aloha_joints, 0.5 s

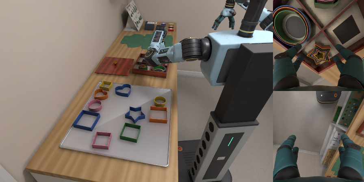R joints 96 30 -68 73 -93 115 134, 541 -180 1160, 0 0 -100, 0 100 0, 112, tips 19 -66 131, 19 66 131, -19 66 131, -19 -66 131. L joints 49 35 -36 81 -128 107 51, 545 284 934, 0 -1 -100, 88 47 0, 86, tips 18 51 131, 19 -51 131, -19 -51 131, -19 51 131. Torso joints 729. Base. Camera -682 568 1589, 78 -6 -63, -9 -100 0
[0.860, 0.619, -0.627, 1.405, -2.230, 1.869, 0.893, 0.77, 0.018, 0.051, 0.131, 0.019, -0.051, 0.131, -0.019, -0.051, 0.131, -0.019, 0.051, 0.131, 1.671, 0.521, -1.182, 1.277, -1.616, 2.015, 2.334, 1.00, 0.019, -0.066, 0.131, 0.019, 0.066, 0.131, -0.019, 0.066, 0.131, -0.019, -0.066, 0.131, 0.729, 0.000, 0.000, 0.000]

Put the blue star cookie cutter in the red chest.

[0.570, 0.946, -0.447, 1.736, -2.062, 1.846, 0.791, 0.82, 0.018, 0.054, 0.131, 0.019, -0.054, 0.131, -0.019, -0.054, 0.131, -0.019, 0.054, 0.131, 1.672, 0.521, -1.181, 1.277, -1.616, 2.015, 2.334, 1.00, 0.019, -0.066, 0.131, 0.019, 0.066, 0.131, -0.019, 0.066, 0.131, -0.019, -0.066, 0.131, 0.729, 0.000, 0.000, 0.000]
